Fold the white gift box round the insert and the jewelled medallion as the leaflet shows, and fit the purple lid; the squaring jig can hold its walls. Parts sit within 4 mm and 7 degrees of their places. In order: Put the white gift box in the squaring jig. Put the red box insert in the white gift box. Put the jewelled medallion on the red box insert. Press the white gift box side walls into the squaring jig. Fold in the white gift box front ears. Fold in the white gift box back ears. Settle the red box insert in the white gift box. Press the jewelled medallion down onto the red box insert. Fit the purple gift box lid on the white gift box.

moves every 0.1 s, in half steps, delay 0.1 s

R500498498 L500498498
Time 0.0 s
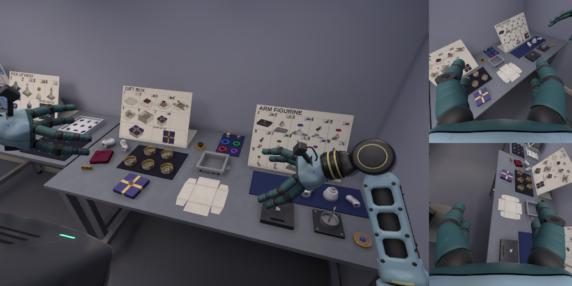C535 R527594354425556536520468593112t519434631i519566631m481566631r481434631e567610274 L412565364570536562560517422111t519566631i519434631m481434631r481566631e342612315

R500494498 L501492496
R500480498e500482502 L501480496e500480500
R499464496e500466500 L501464496e500464500
R499454496e500454498 L500454498e500456498
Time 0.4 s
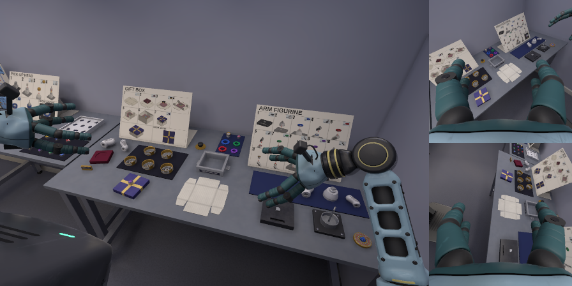C535 R527593355425556535520468593112t519434631i519566631m481566631r481434631e567610274 L412563364570536562560517422111t519566631i519434631m481434631r481566631e342611315

R499458496e500458498 L499458496e500460498
hold
hold
L500494498
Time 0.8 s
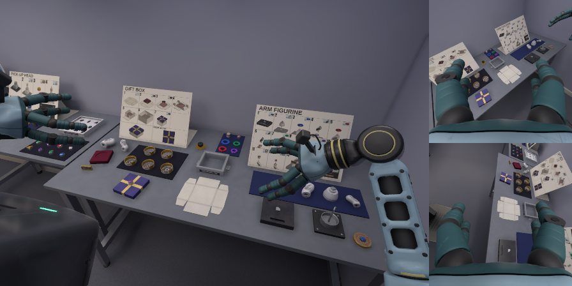C535 R527587354425556535520468593112t519434631i519566631m481566631r481434631e567603274 L412557364570536562560517422111t519566631i519434631m481434631r481566631e342605314

hold
hold
hold
hold
B504503502
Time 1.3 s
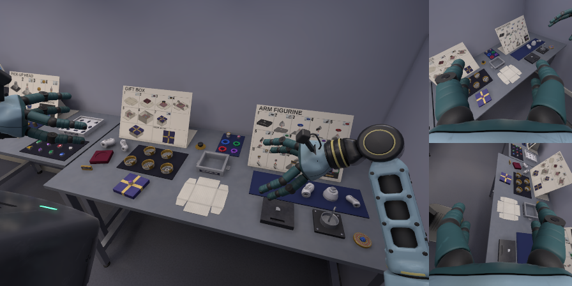C535 R527587354425556535520468593112t519434631i519566631m481566631r481434631e567603274 L412557364570536562560517422111t519566631i519434631m481434631r481566631e342604315

B513510508
B525520516
B535529523
B543535528
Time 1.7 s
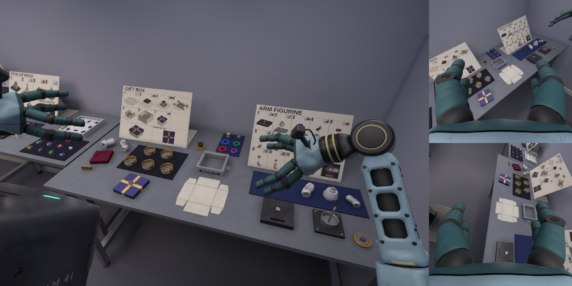C535 R524586360424555534518468593112t519434631i519566631m481566631r481434631e565603283 L409556367568536563562518423111t519566631i519434631m481434631r481566631e339604318

R494500507 B547538530
B546538530
B541534527
B532526521
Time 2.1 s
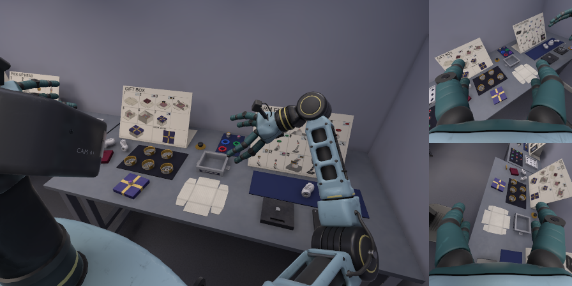C535 R507587391422556527510468594112t519434631i519566631m481566631r481434631e555603315 L391557389563537568568517428111t519566631i519434631m481434631r481566631e326604331

L503496488 B521517514
B509507506
hold
hold
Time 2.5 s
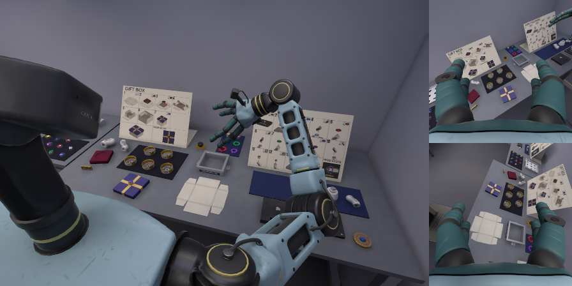C535 R496587405421556524506468595112t519434631i519566631m481566631r481434631e549603331 L381557398560536571571517432111t519566631i519434631m481434631r481566631e319604338

hold
hold
L497502505
hold
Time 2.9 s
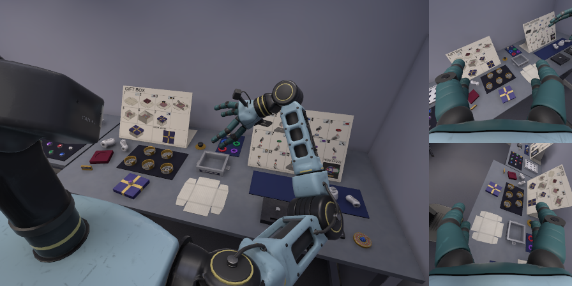C535 R497587404421556524506468595112t519434631i519566631m481566631r481434631e549603331 L382557397560536571571517432111t519566631i519434631m481434631r481566631e320604338

hold
R503498495
hold
hold
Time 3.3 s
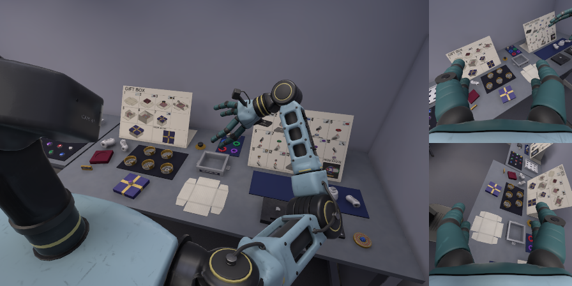C535 R497587404421556524506468595112t519434631i519566631m481566631r481434631e549603331 L382557397560536571571517432111t519566631i519434631m481434631r481566631e320604338

hold
hold
hold
R502502499500502500500
R502514507500506500500
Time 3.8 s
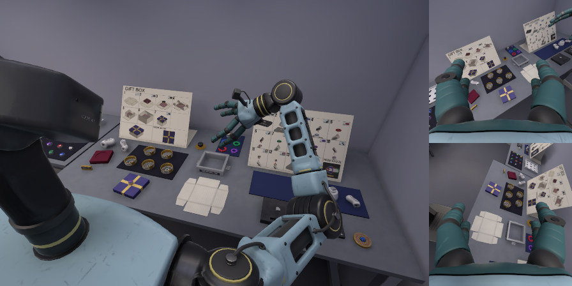C535 R497587404421556524506468595112t519434631i519566631m481566631r481434631e549603331 L382557397560536571571517432111t519566631i519434631m481434631r481566631e320604338

R506538518498516500500e498526491
R510566533498528500500e497544485
R520596546498542500500e496564474
R528622554500554498500e495582460
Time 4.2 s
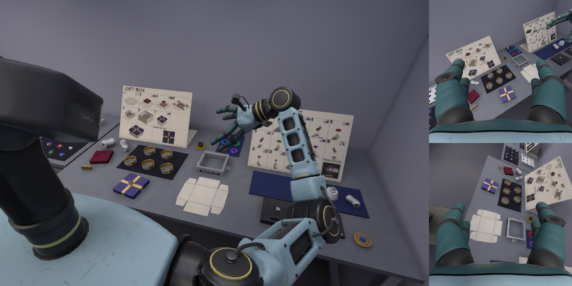C535 R498593408423556531515469594112t519434631i519566631m481566631r481434631e548606330 L382557397560536571571517432111t519566631i519434631m481434631r481566631e320604338

R538642555503566497500e493594445
R550654549507572496500e489604427
R559656535514576493500e485606410
R568650517522576493500e481604392
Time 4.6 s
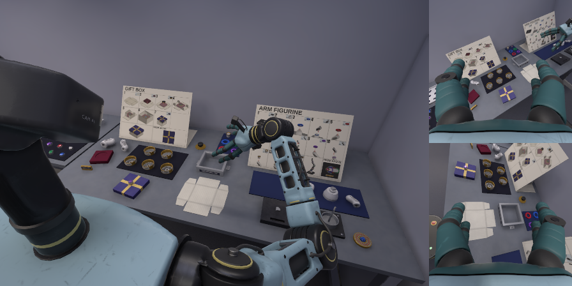C535 R504615418439557555545468583112t519434631i519566631m481566631r481434631e547619322 L382557397560536571571517431111t519566631i519434631m481434631r481566631e320604338

R571634495530574489500e478596377
R569610471536566488500e475582366
R559582451541558485500e474566362
R547556435543546484500e472550361
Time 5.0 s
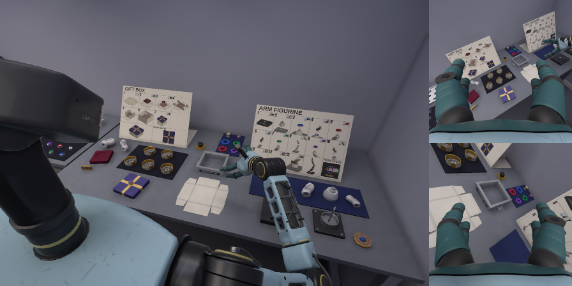C535 R516636418468549581570455555112t519434631i519566631m481566631r481434631e544635305 L382557397560536571571517431111t519566631i519434631m481434631r481566631e320604338

R533532426544536482500e472534368
R517512422541524483500e474520378
R504498425537516484500e477508393
R494490433530508485500e481500411
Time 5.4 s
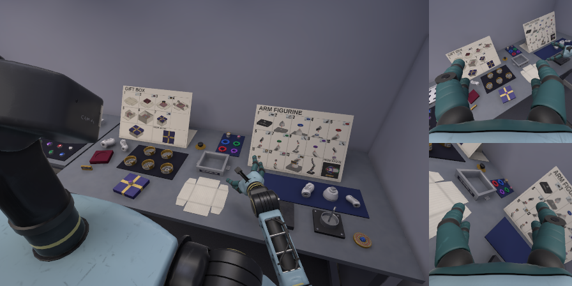C535 R521641407489530595574439528112t519434631i519566631m481566631r481434631e540641284 L382557397560536571571517431111t519566631i519434631m481434631r481566631e320604338

R488488446524504487500e484496432
R489490460516500492500
R493494478512500495500
hold
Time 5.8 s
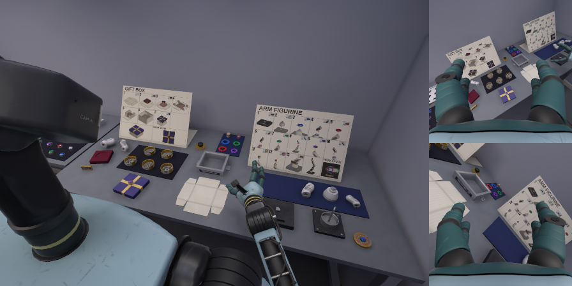C535 R520639399493519598570431519112t519434631i519566631m481566631r481434631e538641272 L382557397560536571571517431111t519566631i519434631m481434631r481566631e320604338

hold
R500498498500500500500
hold
hold
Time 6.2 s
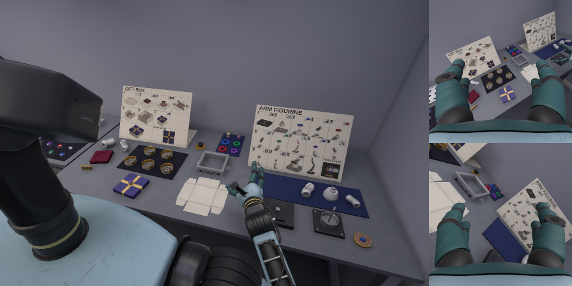C535 R520639399493517598569430517112t519434631i519566631m481566631r481434631e537641270 L382557397560536571571517432111t519566631i519434631m481434631r481566631e320604338

hold
L502500500498500493500
R501500496 L506504510490500481500
L511508521480500462500
L518514535467500441500
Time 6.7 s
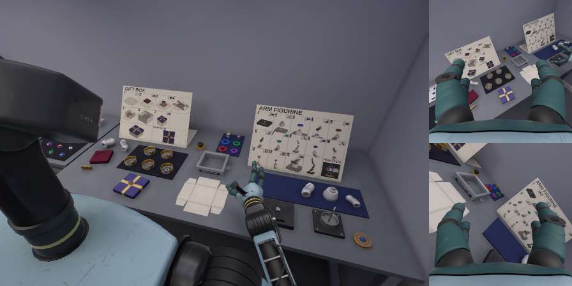C535 R520639399493518598570430518112t519434631i519566631m481566631r481434631e537641270 L383557398561536571571514431111t519566631i519434631m481434631r481566631e320605338

L523520549452500416500e519554505
L526528564437500394500e528572503
L529536577422502372500e538586503
L531544592406504354500e548596499
